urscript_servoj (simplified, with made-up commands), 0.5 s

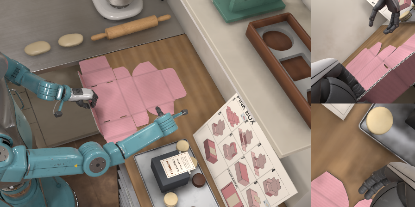R joints 67 8 -31 38 60 -83 109, 638 -91 988, 14 92 -38, -5 -37 -93, 50, tips 15 14 125, 21 79 126, 4 79 125. L joints 21 17 -55 129 -20 -94 53, 401 62 965, 26 0 -97, -97 0 -26, 0, tips 14 -39 123, 17 -51 124, 4 -52 125. Torso joints 380. Base. Camera 242 -851 2353, 25 50 -83, 93 -37 6
right: servoj([1.1612, 0.1458, -0.5493, 0.6581, 1.0537, -1.4558, 1.9075])
right: rq_move(122)
right: set_thumb([0.015, 0.014, 0.125])
right: set_index([0.021, 0.079, 0.126])
right: set_middle([0.004, 0.079, 0.125])
left: servoj([0.3619, 0.2976, -0.9624, 2.2530, -0.3502, -1.6489, 0.9216])
left: rq_move(255)
left: set_thumb([0.014, -0.039, 0.123])
left: set_index([0.017, -0.051, 0.124])
left: set_middle([0.004, -0.052, 0.125])
set_torso([0.380])
set_base([0.000, 0.000, 0.0000])

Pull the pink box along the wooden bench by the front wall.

right: servoj([1.1538, 0.1341, -0.5487, 0.6192, 1.0495, -1.4267, 1.8792])
right: set_thumb([0.015, 0.014, 0.124])
right: set_middle([0.004, 0.080, 0.125])
left: servoj([0.3033, 0.3447, -1.0332, 2.2582, -0.5135, -1.5484, 0.9962])
left: set_thumb([0.016, -0.062, 0.113])
left: set_index([0.019, -0.036, 0.117])
left: set_middle([0.005, -0.045, 0.121])
